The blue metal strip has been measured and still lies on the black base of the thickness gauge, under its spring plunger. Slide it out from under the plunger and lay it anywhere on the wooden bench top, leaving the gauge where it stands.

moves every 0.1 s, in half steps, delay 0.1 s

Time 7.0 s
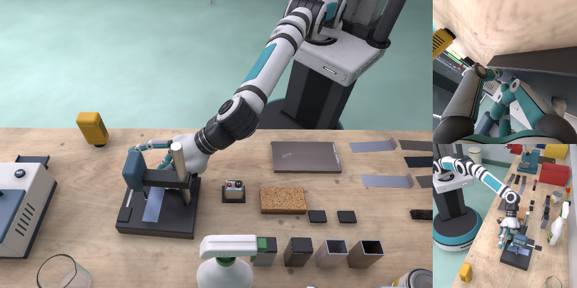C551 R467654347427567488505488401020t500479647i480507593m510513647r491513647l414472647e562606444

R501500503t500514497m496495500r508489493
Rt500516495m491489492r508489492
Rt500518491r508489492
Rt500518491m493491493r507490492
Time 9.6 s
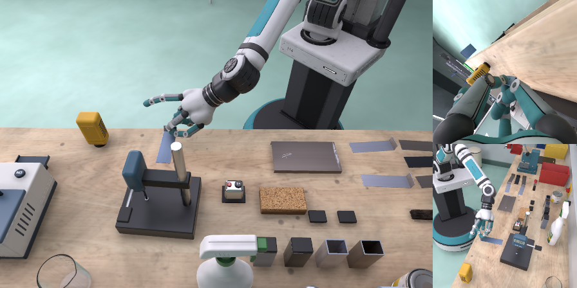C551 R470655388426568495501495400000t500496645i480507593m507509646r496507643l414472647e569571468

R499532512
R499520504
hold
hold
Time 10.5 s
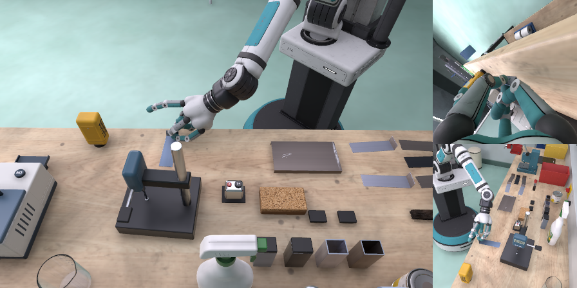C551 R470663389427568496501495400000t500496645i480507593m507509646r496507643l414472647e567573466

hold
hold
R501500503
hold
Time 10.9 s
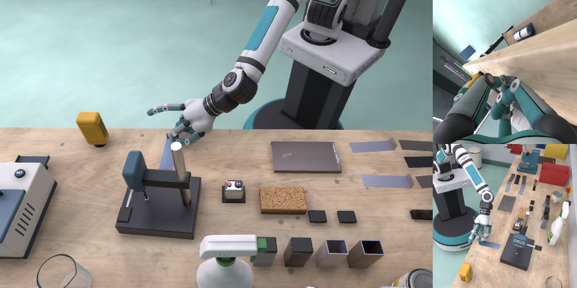C551 R470664389427568496501495400000t500496645i480507593m507509646r496507643l414472647e567574466

R501500503501500498500
R500498500510500499500
R500498500517500500500
R500498500513500499500
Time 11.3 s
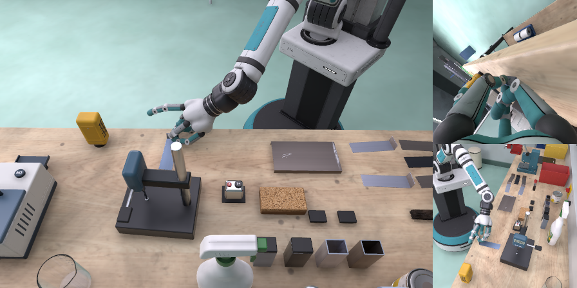C551 R470664388427568499501500400000t500496645i480507593m507509646r496507643l414472647e566575464

hold
hold
Rt500502497m503504501r498503500
Rt500491500r496505500
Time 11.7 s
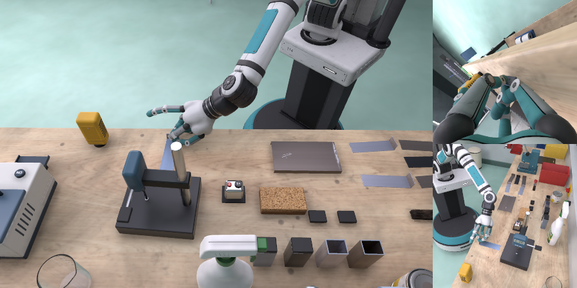C551 R470664388427569502501504400000t500496645i480507593m507510646r496507643l414472647e566576463

Rr496505500
Rt500491500r496505500
Rt500489501m505504502r496506501
Rt500494501m506505503r498504501
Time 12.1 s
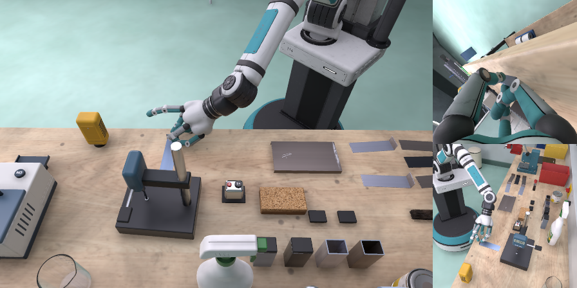C551 R470664388427569502501504400013t500487644i480507593m508512646r491513643l414472647e566576463

Rm507505504r499502501
Rt500501501m508505504
Rm508504504r500499500
Rm509504504
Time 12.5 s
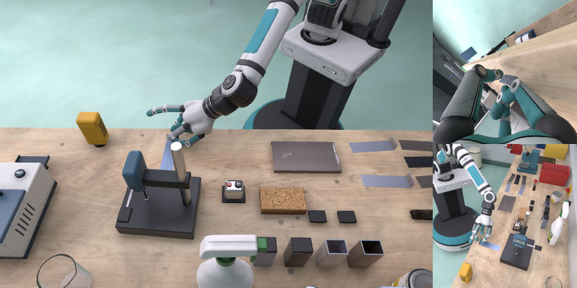C551 R470664388427568502501503400019t500483646i480507593m509513647r490516644l414472647e566576463

hold
Rm508503503
R501500503
R502484504m508503502
R504464505
R511440512496500499500t500499500m502501500
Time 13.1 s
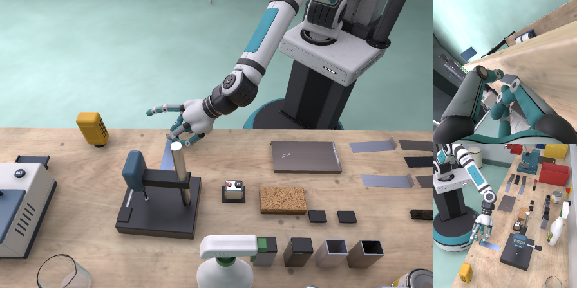C551 R470662388427569502501503400022t500483646i480507593m515515649r490515644l414472647e567574465

R520426523492502502500t500498501m495498498r501499502
R530422535490502501500m493498498r501498502
R538426540491500499500t500498501
R536440539m497499499r500498501
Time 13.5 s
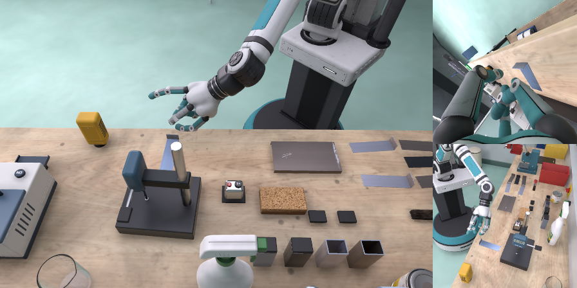C551 R475647393427568498501498400021t500481647i480507593m512514648r490514646l414472647e574564475

R531458533497500501500r500499501
R518478519
hold
hold
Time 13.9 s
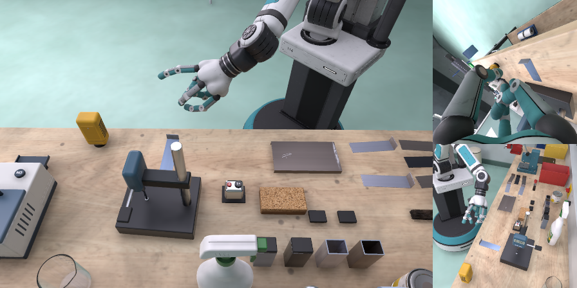C551 R481639399427568496501496400020t500480647i480507593m510514647r490513647l414472647e578560481

hold
hold
hold
hold
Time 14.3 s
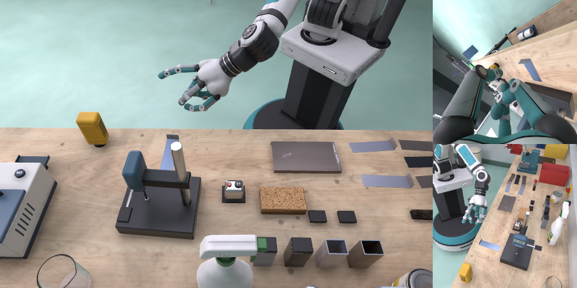C551 R481639398427568497501496400019t500480647i480507593m510514647r490513647l414472647e578560481

hold
hold
hold
hold
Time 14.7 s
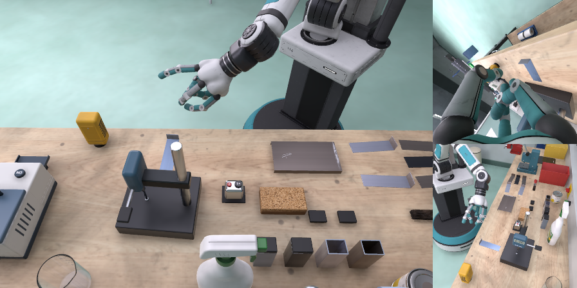C551 R481639398427568497501496400019t500480647i480507593m510514647r490513647l414472647e578560480

hold
hold
hold
hold
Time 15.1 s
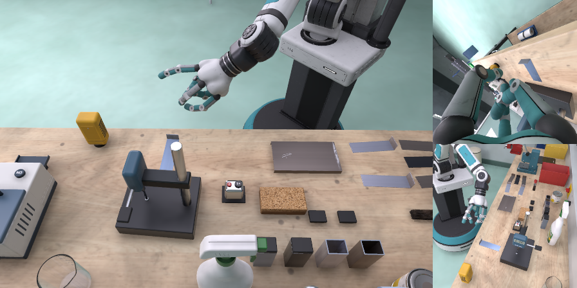C551 R481639398427568497501496400019t500480647i480507593m510514647r490513647l414472647e578560480

done
